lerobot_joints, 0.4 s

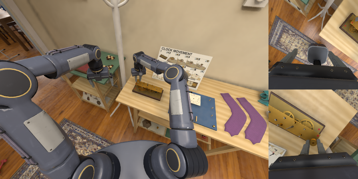R joints 0 69 28 47 -47 78 -160, 652 -109 102, 0 0 -100, -11 99 0, 25. L joints -16 29 -1 85 -20 72 23, 496 142 250, 0 0 -100, 0 -100 0, 110. Torso joints 504. Base. Camera 51 -9 735, 62 -7 -78, -11 -99 0
{"right_j1.pos": 0.4, "right_j2.pos": 68.7, "right_j3.pos": 28.1, "right_j4.pos": 46.6, "right_j5.pos": -47.1, "right_j6.pos": 77.5, "right_j7.pos": -160.0, "right_grip.pos": 23, "left_j1.pos": -16.2, "left_j2.pos": 29.3, "left_j3.pos": -0.6, "left_j4.pos": 85.4, "left_j5.pos": -20.1, "left_j6.pos": 71.9, "left_j7.pos": 23.1, "left_grip.pos": 100, "t1.pos": 504.2, "forward.pos": 0.0, "left.pos": 0.0, "turn_left.pos": 0.0}

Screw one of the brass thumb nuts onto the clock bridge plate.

{"right_j1.pos": 0.7, "right_j2.pos": 68.9, "right_j3.pos": 28.0, "right_j4.pos": 47.3, "right_j5.pos": -47.2, "right_j6.pos": 76.7, "right_j7.pos": -159.8, "right_grip.pos": 0, "left_j1.pos": -16.2, "left_j2.pos": 29.3, "left_j3.pos": -0.6, "left_j4.pos": 85.4, "left_j5.pos": -20.1, "left_j6.pos": 71.9, "left_j7.pos": 23.1, "left_grip.pos": 100, "t1.pos": 504.2, "forward.pos": -0.1, "left.pos": 0.0, "turn_left.pos": 0.0}
